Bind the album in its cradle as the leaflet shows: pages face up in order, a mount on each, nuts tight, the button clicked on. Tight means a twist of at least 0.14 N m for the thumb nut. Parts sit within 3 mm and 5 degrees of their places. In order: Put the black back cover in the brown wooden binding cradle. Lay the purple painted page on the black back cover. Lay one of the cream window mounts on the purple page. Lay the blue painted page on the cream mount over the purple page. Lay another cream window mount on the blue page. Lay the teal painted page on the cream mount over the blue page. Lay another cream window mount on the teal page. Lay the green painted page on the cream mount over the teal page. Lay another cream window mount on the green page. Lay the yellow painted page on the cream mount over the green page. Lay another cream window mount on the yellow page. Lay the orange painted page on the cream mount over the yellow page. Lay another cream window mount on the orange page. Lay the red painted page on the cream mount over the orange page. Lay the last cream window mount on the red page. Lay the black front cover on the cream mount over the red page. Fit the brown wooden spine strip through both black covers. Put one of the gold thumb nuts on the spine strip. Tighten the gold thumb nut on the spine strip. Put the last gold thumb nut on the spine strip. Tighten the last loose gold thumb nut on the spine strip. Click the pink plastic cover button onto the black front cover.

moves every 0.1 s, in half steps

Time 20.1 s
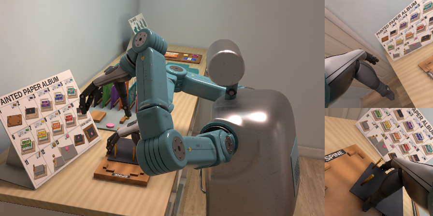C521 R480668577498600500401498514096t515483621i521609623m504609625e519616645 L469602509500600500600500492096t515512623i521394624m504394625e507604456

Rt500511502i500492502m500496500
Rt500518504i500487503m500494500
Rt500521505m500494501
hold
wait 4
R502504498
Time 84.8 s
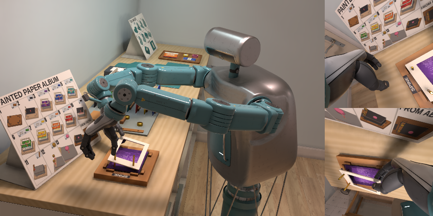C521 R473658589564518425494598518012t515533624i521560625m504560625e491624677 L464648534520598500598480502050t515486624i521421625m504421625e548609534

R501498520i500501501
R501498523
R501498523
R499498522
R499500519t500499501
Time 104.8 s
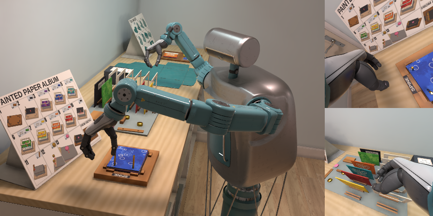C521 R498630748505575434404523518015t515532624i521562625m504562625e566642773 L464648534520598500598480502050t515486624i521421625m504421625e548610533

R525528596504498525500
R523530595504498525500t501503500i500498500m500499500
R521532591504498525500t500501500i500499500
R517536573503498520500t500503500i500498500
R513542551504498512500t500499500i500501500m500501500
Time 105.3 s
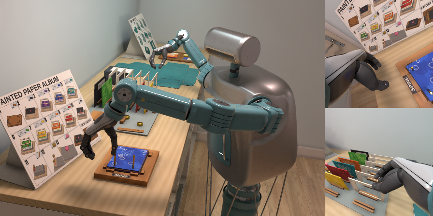C521 R503637770491576435401503517013t515534624i521561625m504561625e577649770 L464648534520598500598480501050t515486624i521421625m504421625e548610533

R508540527503500507500i500499500m500500501
R502536511
R500526503m500499500
R500518500i500501500
R500514500i500500501
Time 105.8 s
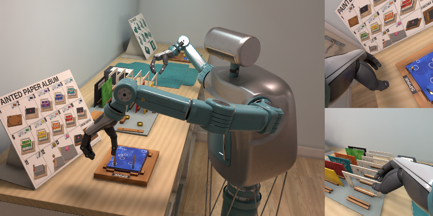C521 R504646774489576436401500517013t515533624i521561625m504561625e580653768 L464648534520598500598480502050t515486624i521421625m504421625e548609533

R500514500i500500501
R500516500i500499500
R500514500
R498508499
hold
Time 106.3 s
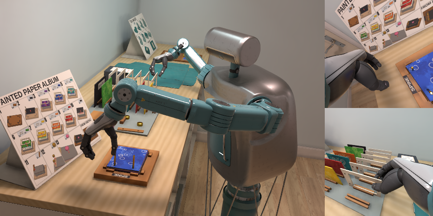C521 R504649774489576436401500517013t515533624i521560625m504560625e581654767 L464648534520598500598480502050t515486624i521421625m504421625e548609533

R500500500
hold
Rt500502500i500497500m500497500
Rt500504500i500495500m500495500
Ri500495500
Rt500504500i500494500m500495500
Rt500504500i500494500m500495500
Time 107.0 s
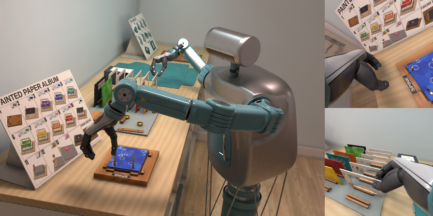C521 R504649774489576436401500517004t515536624i521555626m504555625e581654767 L464648534520598500598480502050t515486624i521421625m504421625e548609533

Rm500495500
Rt500500499i500498499m500499500
Rt501514494i499490495m501496497
Rt503529486i498482490m501492494
Rt505537480i498476487m501489493
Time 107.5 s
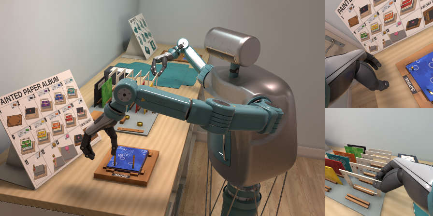C521 R504649774489576436401500517000t515538623i521551625m504552625e581654767 L464648534520598500598480502050t515486624i521421625m504421625e548609533

hold
R500498500
R500482500t505534481i498476486
R500460500
R500434497e476470517
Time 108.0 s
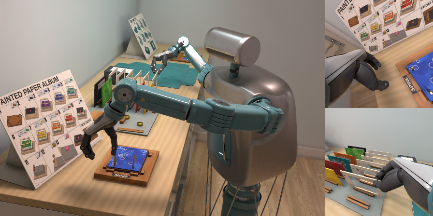C521 R503645774489576436401500517000t515540623i521551625m505552624e580652768 L464648534520598500598480502050t515486624i521421625m504421625e548609533

R501416496
R500410493e478444521
R498412489500500497500
R495422479e484444513
R492436470499500494500e494446508
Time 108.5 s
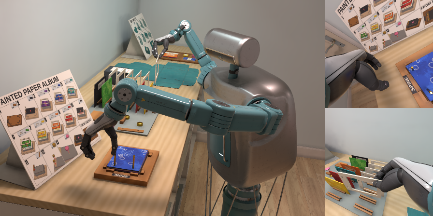C521 R503623771490576436401501517000t515540623i521551625m505552624e574639773 L464648534520598500598480502050t515486624i521421625m504421625e548610533

R490450456499500492500
R486462444499500492500
R484476432498500489500
R483488424498502486500
R479496416498502486500
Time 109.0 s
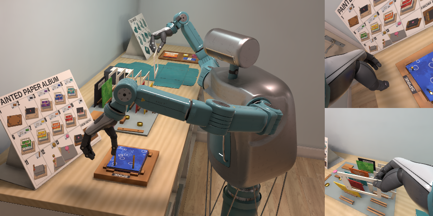C521 R500614755497577436402511518000t515540623i521551625m505552624e570631774 L464648534520598500598480502050t515486624i521421625m504421625e548610533

R478502411496500485500
R477502408497500483500
R477502408497502483500
R476502409497502483500
R478504411497502483500
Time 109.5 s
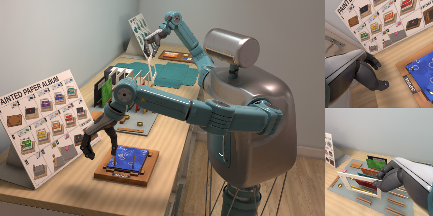C521 R495614733507575434405525518000t515540623i521551625m505552624e560625774 L464648534520598500598480502050t515486624i521421625m504421625e548610533

R478506411498500482500
R479508409497500480500
R478510411496502478500
R478512411496502478500
R476514412496502478500e407496466
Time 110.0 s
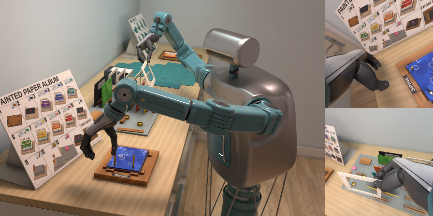C521 R489616706521571433412544519000t515540623i521551625m505552624e538623770 L464648534520598500598480502050t515486624i521421625m504421625e548610533

R476516412497502476500e413494460 Le503498500
R476518412497502473500t506534481i498477487
R474520413497502473500
R472522412497502473500
R475520411496502475500
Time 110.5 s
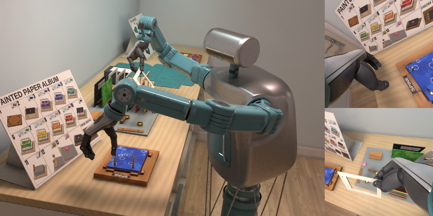C521 R483621682537562431426565519000t515540623i521551625m505552624e515622757 L464648534520598500598480502050t515486624i521421625m504421625e548610533

R478520411496504475500
R476522412497504473500
R476522412497502473500e447498436
R479522412497502476500
R485522411497502476500
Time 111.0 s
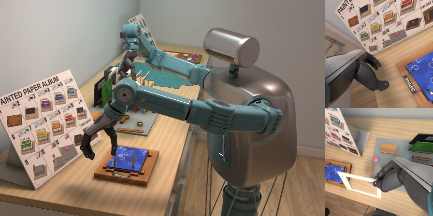C521 R477626658549550429444581518000t515540623i521551625m505552624e499622739 L464648534520598500598480502050t515486624i521421625m504421625e548610533

R488526410497502476500
R489526411496504478500
R490524410496504478500
R493524409498502479500
R496526409498502479500
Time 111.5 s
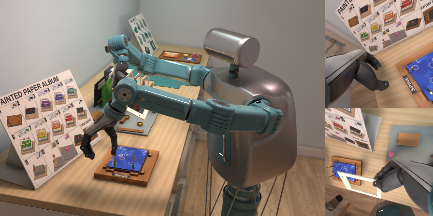C521 R475632636557538427462591518000t515540623i521551625m505552624e490625719 L464648534520598500598480502050t515486624i521421625m504421625e548610533

R498526410497502480500
R499526411497502480500
R499526411498504479500
R499526411497504480500
R498526410497502483500
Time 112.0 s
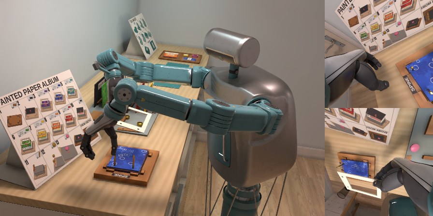C521 R474639609562523425483597516000t515540623i521551625m505552624e487628698 L464648534520598500598480502050t515486624i521421625m504421625e548610533

R496528412499502484500
R497526422499502487500e512496420
R497524432499502492500t507534481m499489494
R495516448498502496500
R497514463500502497500
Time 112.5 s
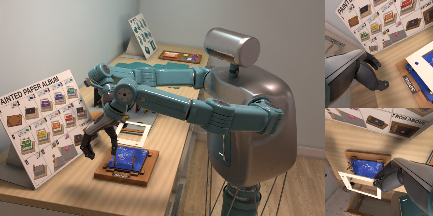C521 R474645590564516425493599515000t515540623i521551625m502552624e490628676 L464648534520598500598480502050t515486624i521421625m504421625e548610533

R498506482i498476487m502492496
hold
hold
hold
hold
